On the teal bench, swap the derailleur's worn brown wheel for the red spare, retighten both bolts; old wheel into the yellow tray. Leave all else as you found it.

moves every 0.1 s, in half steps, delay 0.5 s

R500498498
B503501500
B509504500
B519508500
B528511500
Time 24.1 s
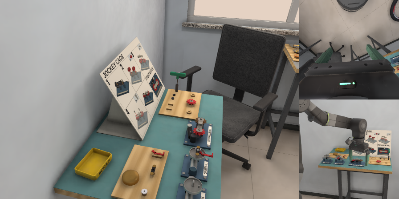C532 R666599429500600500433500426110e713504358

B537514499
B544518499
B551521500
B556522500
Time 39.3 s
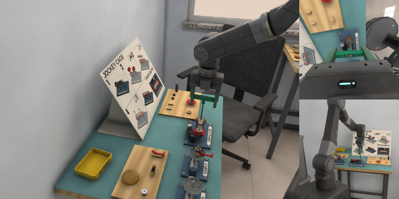C532 R550629446500600500597500477075e601512396

R502494498500586502500
R502498500500604500500
R502498500500606498500
R500498498500606500500
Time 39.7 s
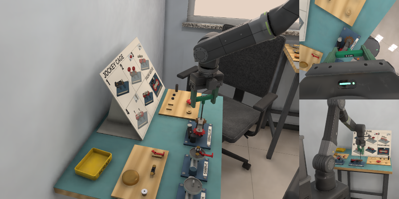C532 R550629446501600500594499533075e601512396

R500500498500608500500
R502498498500608500500
R502498500500606500500
R502498500500606500500
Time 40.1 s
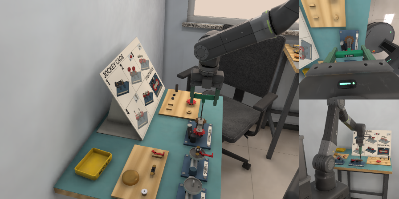C532 R550628446500600500596500471075e602511396

R502500498500608500500
R502498498500608500500
R500498498500606500500
R500498500500606500500
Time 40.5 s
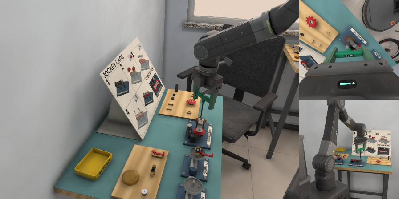C532 R550628446500600500544500410075e602511396

R502500500500608500500
R502498498500608500500
R502498498500606500500
R502498498500606500500
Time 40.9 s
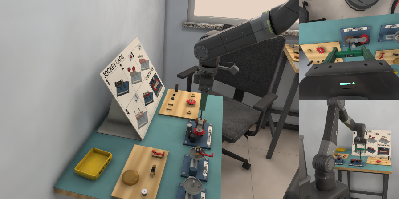C532 R550628446500600500465500406075e602511396

R502500498500608500500
R502498498500608500500
R502498498500606500500
R502498500500606500500
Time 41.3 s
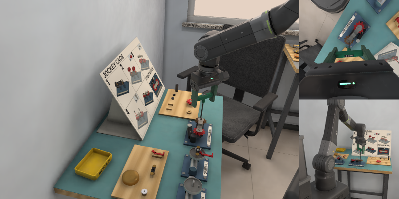C532 R550628446500600500408500462075e602511396

R500498500500608500500
R500498498500608498500
R502498498502606498500
R502500498502606500500
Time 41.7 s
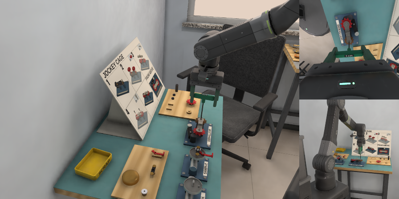C532 R550628446500600500409500541075e602511396

R502498498500600500500
R502498500500562500500
R502498500500522500500
hold
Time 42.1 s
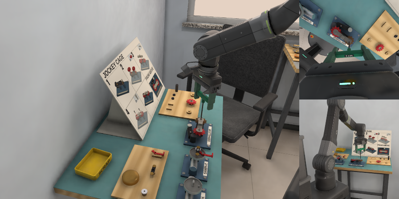C532 R550628446501600500468500595075e602511396

hold
R500506498
R502512498
R502508498
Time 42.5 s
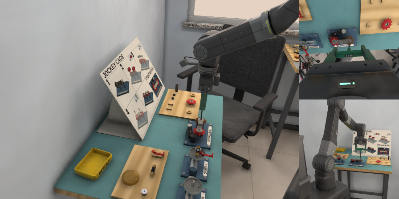C532 R550628446500600500525500597075e602511396

hold
hold
R502502498500456500500
R502502498500410500500
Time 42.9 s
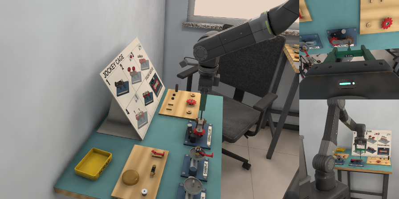C532 R550629446501600500525500597075e602511396

R502502498500394500500
R502502500500392500500
R502502500500390500500
R502502500500390500500
R502502500500392500500
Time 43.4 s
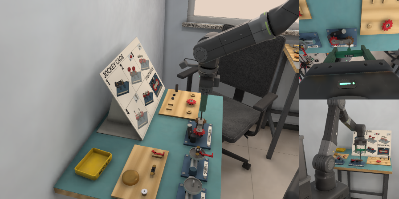C532 R550629446500600500512500599075e601512396

R502502500500392500500
R502502500500392500500
R502502500500392500500
R502502500500392500500
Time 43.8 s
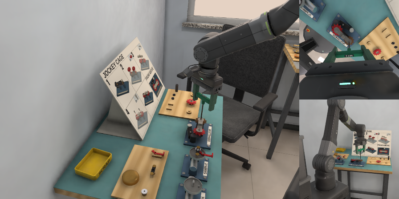C532 R550629446500600500436500577075e601512396

R502502500502390500500
R500502500502390500500
R500502500500392500500
R500502500500392502500
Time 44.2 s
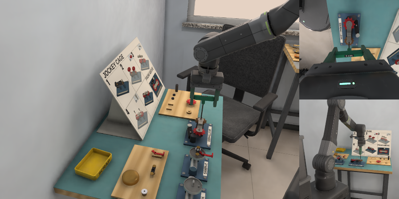C532 R550629446500600500400500507075e601512396

R500502500500392502500
R500502500500392502500
R500502500500390502500
R500502500502390502500
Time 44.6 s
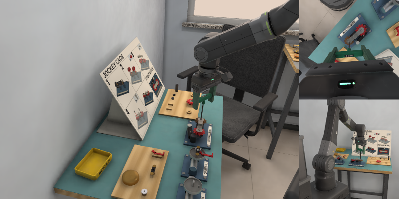C532 R550629446500600500427500431075e601512396

R500502500502392502500
R500502500500392502500
R500502500500392502500
R500502498500392502500
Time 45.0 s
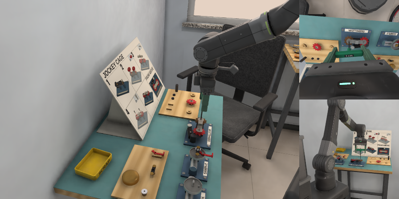C532 R550629446500600499500499400075e601512397

R500502498500392502500
R500502498500390500500
R500502498500398500500
R500496498500436502500
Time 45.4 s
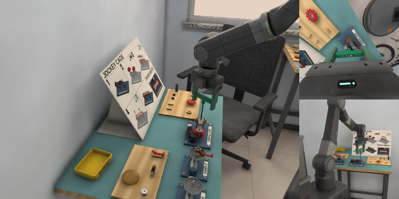C532 R550629446500600500573500432075e601512397

R500490498500484502500
R500490498500542500500
R502494498500586500500
R502498500500604500500
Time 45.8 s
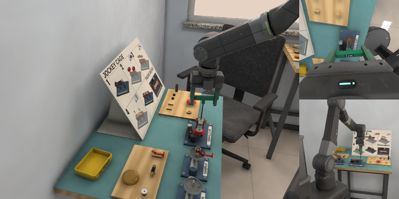C532 R550629446500600500600500507075e601512396

R502498500500606500500
R502498498500606500500
R502498498500606500500
R500498500500606500500
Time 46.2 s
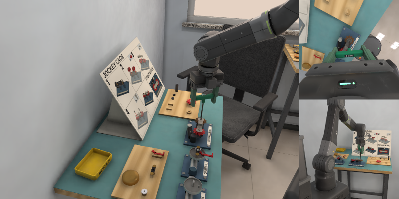C532 R550628446500600500598500520075e602511396

R500498500500608500500
R502500498500608498500
R502500498500606498500
R502498498502606500500
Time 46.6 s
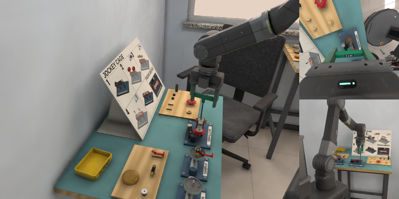C532 R550628446500600499583500444075e602511396

R502498498502608500500
R502498498500608500500
R500500500500606500500
R500498500500606500500
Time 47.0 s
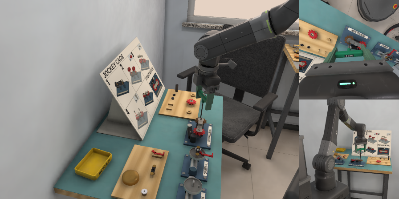C532 R550628446500600500515500401075e602511396

R502498498500608500500
R502498498500608500500
R502498498500606500500
R502498498502606500500
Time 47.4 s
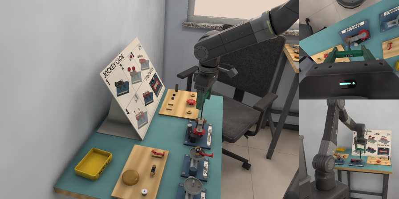C532 R550628446500600500438500421075e602511396

R502498498502608500500
R502498498500608500500
R502500500500608500500
R500500500500608500500
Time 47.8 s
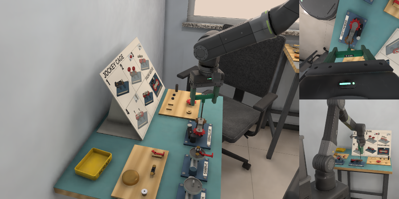C532 R550628446500600500400500491075e602511396

R500498498502606500500
R502498498502606500500
R502498498500600500500
R502498500500562500500
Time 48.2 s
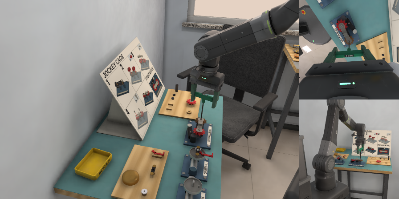C532 R550628446500600500426500567075e602511396

hold
R502498498500504500500
hold
hold
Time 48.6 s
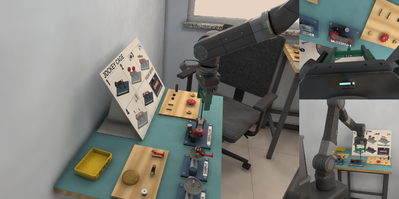C532 R550628446500600500498500600075e602511396

R500506498
R500510498
R502508498
R502502498
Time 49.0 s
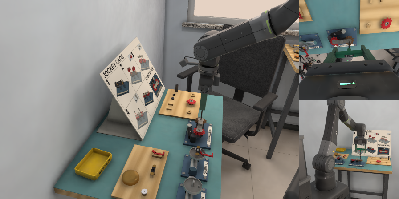C532 R550628446500600500526500597075e602511396

hold
hold
R502502498500454500500
R502502498500408500500
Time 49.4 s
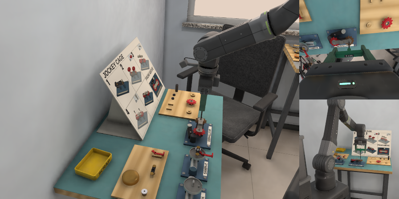C532 R550629446501600500526500597075e601512396

R502502500500394500500
R502502500500392500500
R502502500500392500500
R502502500500392500500
